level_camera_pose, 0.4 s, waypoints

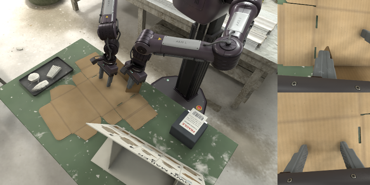R -159 853 707, -24 95 -20, -64 0 77, 62. L -24 790 623, -26 96 -8, -62 -10 78, 0. Base. Camera 1690, 2 80 59, 100 -3 0
R460713427476595480436500577062 L494697406474596492438490578000 B500500500

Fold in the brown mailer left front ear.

R460716427476595480436500577065 L491690389474595484438496578000
